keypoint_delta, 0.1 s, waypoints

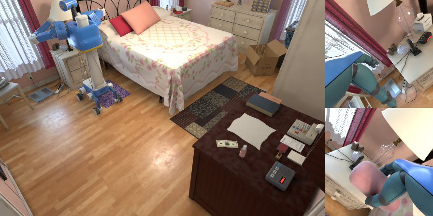R -1248 1143 3100, 0 100 0, -71 0 70, 64, tips 16 7 125, 21 86 126, 5 86 125. L -1489 1111 2850, 0 100 0, 72 0 -70, 96, tips 15 12 123, 21 -106 124, 4 -106 125. Base. Camera 2121, -1 66 76, 100 2 0

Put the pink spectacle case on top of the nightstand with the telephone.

R477554526490500511510499490t502527497i499483498m499490498 L500500500500499500500500500 B500500500
